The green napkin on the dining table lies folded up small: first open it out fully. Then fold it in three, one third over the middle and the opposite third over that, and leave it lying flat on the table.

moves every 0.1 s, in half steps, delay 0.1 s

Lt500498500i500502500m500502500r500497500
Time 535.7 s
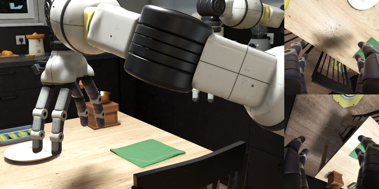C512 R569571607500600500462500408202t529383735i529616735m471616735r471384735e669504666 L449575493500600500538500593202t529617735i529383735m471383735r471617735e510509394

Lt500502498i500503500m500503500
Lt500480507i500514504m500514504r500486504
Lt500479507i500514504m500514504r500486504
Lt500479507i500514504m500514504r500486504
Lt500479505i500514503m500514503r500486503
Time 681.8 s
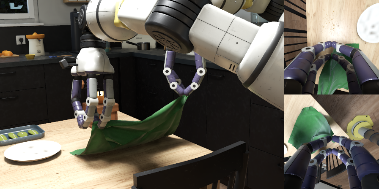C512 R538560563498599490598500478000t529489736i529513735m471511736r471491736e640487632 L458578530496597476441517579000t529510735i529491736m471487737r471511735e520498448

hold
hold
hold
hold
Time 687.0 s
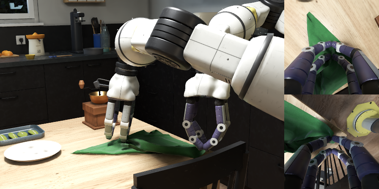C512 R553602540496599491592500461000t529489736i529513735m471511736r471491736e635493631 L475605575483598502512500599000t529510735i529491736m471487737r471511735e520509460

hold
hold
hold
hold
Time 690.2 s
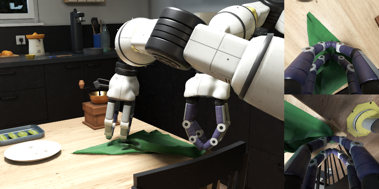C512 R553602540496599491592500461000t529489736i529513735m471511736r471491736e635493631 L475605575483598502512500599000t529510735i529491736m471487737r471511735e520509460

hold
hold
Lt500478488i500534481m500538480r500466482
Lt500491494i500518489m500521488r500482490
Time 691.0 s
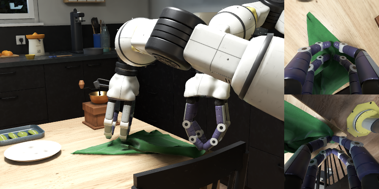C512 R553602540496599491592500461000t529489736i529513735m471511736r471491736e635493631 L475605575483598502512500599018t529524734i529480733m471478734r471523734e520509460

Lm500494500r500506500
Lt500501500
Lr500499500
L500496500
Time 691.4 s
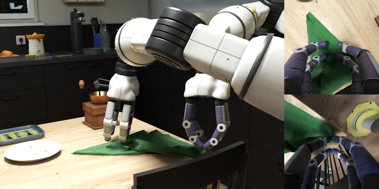C512 R553602539496599491592500461000t529489736i529513735m471511736r471491736e635493631 L475605575483598502512500599040t529533734i529467735m471467734r471534734e520509460

L500492500
L500488500
L500482500
L500472500
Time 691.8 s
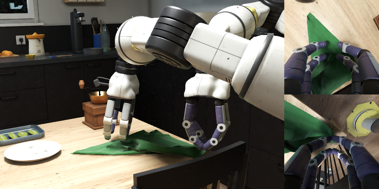C512 R553602540496599491592500461000t529489736i529513735m471511736r471491736e635493631 L475603575483598502512500599040t529533734i529467735m471467734r471533734e520509460

L501462497500502500500
L503458493500508500500e506474491
L502458492498514501500
L503460489499522503500
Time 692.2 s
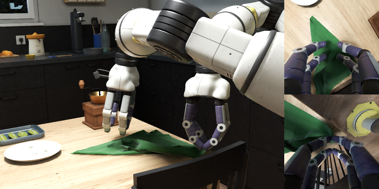C512 R553602539496599491592500461000t529489736i529513735m471511736r471491736e635493631 L475595574482598503516500599040t529533734i529467735m471467734r471533734e521505459

L506466487500528504500
L507472481502532503500
L510478478501532502500
L511484472501530502500
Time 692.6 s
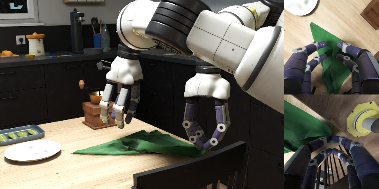C512 R553602540496599491592500461000t529489736i529513735m471511736r471491736e635493631 L476588571480598508537500593040t529533734i529467735m471467734r471533734e520500452

L513490471501530502500
L515496470503530501500
L515502475503524501500
L508504486500512500500
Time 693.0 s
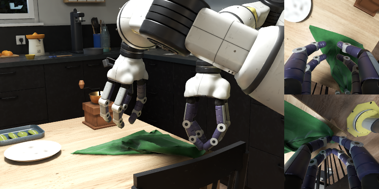C512 R553602539496599491592500461000t529489736i529513735m471511736r471491736e635493632 L479586565480597514557500582040t529533734i529467735m471467734r471533734e517499439

L503500498499504498500
hold
hold
L511502510498490497500t500499500i500502500r500499500
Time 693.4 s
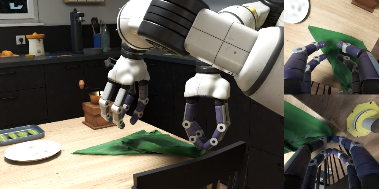C512 R553602539496599491592500461000t529489736i529513735m471511736r471491736e635493631 L480586565480597515560500580040t529533734i529467735m471467734r471533734e516499436

L523504523498480497500t500496499i500507498m500505499r500494499
L530508533498476497500t500498500i500503499m500502500r500498500
L531512535496474498500t500495498i500507498m500507498r500493498e522492559
L530518538495472496500t500502501i500497501m500498501r500502501e526494562
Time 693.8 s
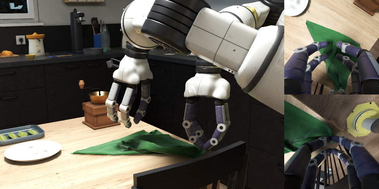C512 R553602540496600491592500461000t529489736i529513735m471511736r471491736e635493631 L485588570481598511548500588033t529530734i529471733m471470734r471530734e518499442

L529522541498470497500
L529530541500468496500t500503501
R500500500498500501500 L527538537500470496500
L525546541498478497500
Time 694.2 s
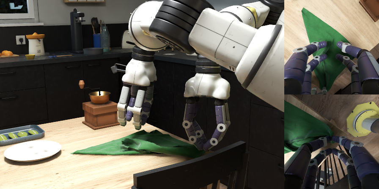C512 R553602539496600491592500461000t529489736i529513735m471511736r471491736e635493631 L492593578484599505525500597037t529532735i529469734m471468734r471531735e523499456

R500500500 L523548542499488498500
L520548541500494500500
L516548542
L514540546
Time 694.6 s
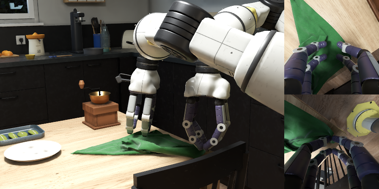C512 R553602539496599490592500461000t529489736i529513735m471511736r471491736e635494632 L496604587485599501516501599037t529532734i529469734m471468734r471532735e526506469

L512530547
L509514546
L508504544
L507500543
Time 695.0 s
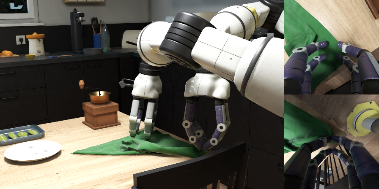C512 R553602539496599490592500461000t529489736i529513735m471511736r471491736e635494632 L499609597485599501516501599037t529532734i529469734m471468734r471532735e530512479

L507500538
L504500533
L503500528
L505500523
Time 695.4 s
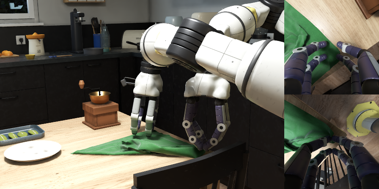C512 R553602539496599490592500461000t529489736i529513735m471511736r471491736e635494632 L500609605485599501516501599037t529532734i529469734m471468734r471532735e535516487

L503502517
L501504509
L500506504
L500504500
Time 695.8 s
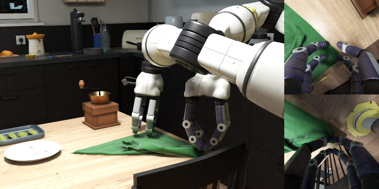C512 R553602539496599490592500461000t529489736i529513735m471511736r471491736e635494632 L500609608485599502517501599037t529532734i529469734m471468734r471531734e537518491

L500506500
hold
hold
hold
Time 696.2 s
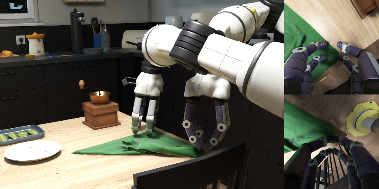C512 R553602539496599490592500461000t529489736i529513735m471511736r471491736e635494632 L500609608485599502517500599037t529532734i529469734m471468734r471531734e537518491

Lr500502500
Lr500502501
hold
Lr500502501
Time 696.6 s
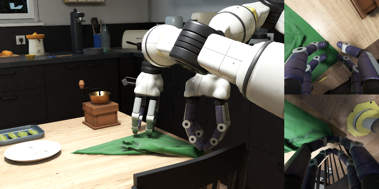C512 R553602539496599490592500461000t529489736i529513735m471511736r471491736e635494632 L500610608485599502517500599037t529532734i529469734m471468734r471531734e537518491

Lt500497500i500503500m500503500r500499501
L499506498t500495500i500504500m500504500r500496500
L499506494i500504500m500505500
L498506492t500496500i500504500m500505500r500495500
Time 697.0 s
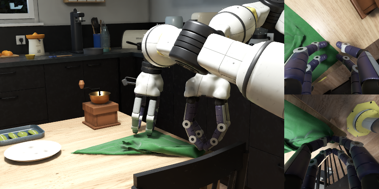C512 R553602539496599490592500461000t529489736i529513735m471511736r471491736e635494632 L500609608485599502517500599031t529528734i529472734m471471734r471530734e537518491

L499504491t500496500i500504500m500504500r500496500
L498504492t500496500i500504500m500504500r500496500
L498504492t500496500i500504500m500504500r500496500e499490491
L498504492t500496500i500504500m500504500r500496500
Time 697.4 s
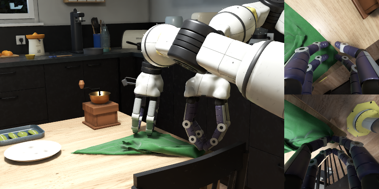C512 R553602539496599490592500461000t529489736i529513735m471511736r471491736e635494632 L500610606485599503516500599021t529523734i529476734m471476734r471526734e536517489

L498504492t500496500i500504500m500504500r500496500
L498504492t500496500i500504500m500504500r500496500
L498504492t500496500i500504500
L499504494t500496500i500504500m500503501r500497501
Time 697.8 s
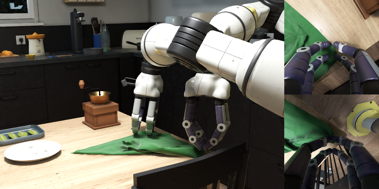C512 R553602539496599490592500461000t529489736i529513735m471511736r471491736e635494632 L500610605485599503516500599012t529518734i529481734m471482734r471522734e535515488

L499504494t500496500i500504500m500503501r500497501
L498504492t500496500i500504500m500503500r500496500
L498506492t500496500i500504500m500505500r500495500
L499506494t500496500i500504500m500505500r500495500
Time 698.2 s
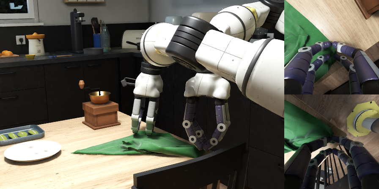C512 R553602539496599490592500461000t529489736i529513735m471511736r471491736e635494632 L500609604485599503516500599002t529513734i529485734m471485734r471519734e534515486

Lt500496500i500505500r500496500
Lt500496500i500505500m500504500r500495500
Lt500495500i500506500m500505500r500495500
Li500507499
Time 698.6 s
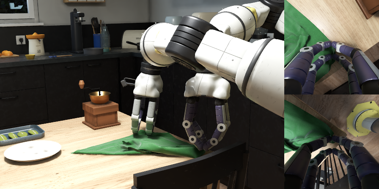C512 R553602539496599490592500461000t529489736i529513735m471511736r471491736e635494632 L500609603485599502517500599000t529510735i529488736m471490734r471514734e534514486

Lt500495499m500505500r500495500
Li500507498r500494499
Li500506498m500503499r500497499
Lt500487494i500518492m500515493r500485493
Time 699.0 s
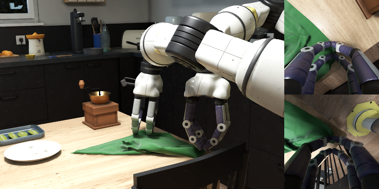C512 R553602539496599490592500461000t529489736i529513735m471511736r471491736e635494632 L500609603485599502517500599000t529510736i529488737m471490736r471514736e534514486

L500508500501500502500t500479490i500530485m500526486r500474487
Lt500474487i500537480m500534482r500466483
Lr500466483
Lt500475487
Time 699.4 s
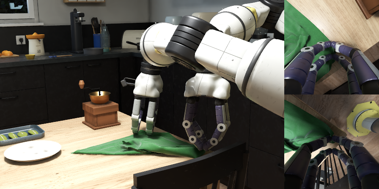C512 R553602539496599490592500461000t529489736i529513735m471511736r471491736e635494632 L500609603485599503516500599000t529508735i529489736m471492734r471513735e534514486

Lr500469484
hold
hold
L498504501t500477488i500535481m500529484r500470485
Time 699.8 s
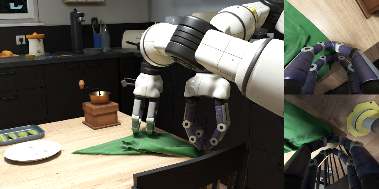C512 R553602539496599490592500461000t529489736i529513735m471511736r471491736e635494632 L500610603485599503517500599000t529508735i529489736m471494734r471512734e534514485

L499504505t500493493i500517489m500512491r500486491
L500504507t500517500i500490497m500485499r500510499
L500504507t500526500i500478499m500477500r500524501
L501500506t500521501i500474502m500473503r500524503
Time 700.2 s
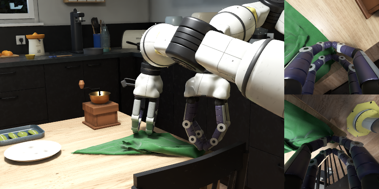C512 R553602539496599490592500461000t529489736i529513735m471511736r471491736e635494632 L500610604485599502517500599003t529516734i529487732m471488732r471514732e534515486

L501500506t500515500i500481502m500476503r500522503
L501504506m500483501r500515501
L501504506m500487501r500511501
L501504506t500501500m500490501r500509501
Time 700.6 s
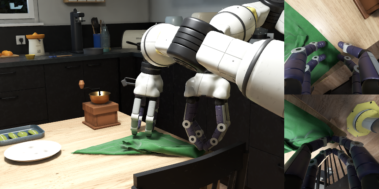C512 R553602539496599490592500461000t529489736i529513735m471511736r471491736e635494632 L500610605485599503516500599048t529537735i529464735m471461734r471539734e535516488

L500504507
L500504507m500496501r500504501
L501504506m500499501r500502501
L501504506m500501501r500500501
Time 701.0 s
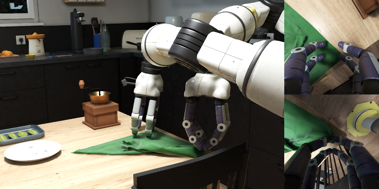C512 R553602539496599490592500461000t529489736i529513735m471511736r471491736e635494632 L500609607485599502516500599048t529537735i529463735m471456734r471542734e536516489

L500504507m500503501r500499501
L498502504500500496500m500505501r500498501
L497502499499500491500m500506500r500498501
L497500495500500493500m500506500r500497501
